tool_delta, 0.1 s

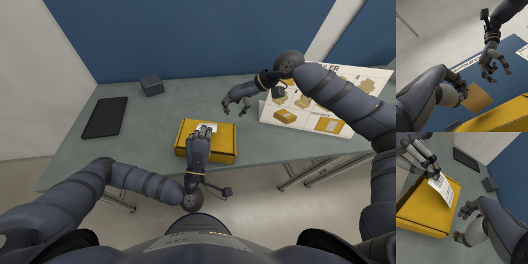R 147 367 393, 0 100 0, -95 0 31, 35, tips 15 22 124, 24 72 125, 6 72 125, -10 40 66, -21 39 60. L 30 372 298, 15 24 96, -4 97 -24, 0, tips 16 -43 123, 24 -54 125, 6 -52 125, -10 -43 56, -22 -42 50. Base. Head 0 52. Camera 521, 0 78 62, 100 0 0

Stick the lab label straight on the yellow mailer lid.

R510512504500500503498t500502500i500500500m500499500r500500500l500500500 L498508503498500504500t501484493i498509496m499509495r500500500l501501501 B500500500
